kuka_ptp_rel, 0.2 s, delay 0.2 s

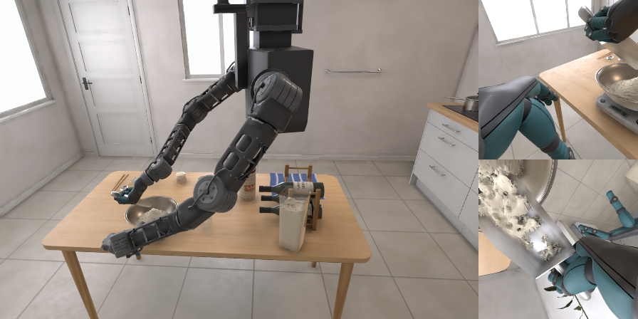R joints 52 24 -95 78 -16 -40 -28, 640 -58 248, 97 -21 -10, 9 73 -68, 0, tips 18 51 121, 25 54 126, 5 41 119, -10 43 56. L joints 35 19 -50 41 106 -36 -52, 593 125 125, -11 -45 -89, -86 50 -14, 96, tips 15 12 123, 21 -106 124, 4 -106 125, -13 -107 122. Torso joints 652. Base. Camera 263 996 889, -13 -89 -44, -99 15 -2

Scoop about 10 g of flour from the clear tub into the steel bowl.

R: PTP_REL {A1 -3.11, A2 2.90, A3 2.95, A4 2.37, A5 -8.98, A6 1.46, A7 7.79}
L: PTP_REL {A1 0.03, A2 -0.06, A3 0.01, A4 -0.08, A5 0.01, A6 -0.01, A7 -0.04}
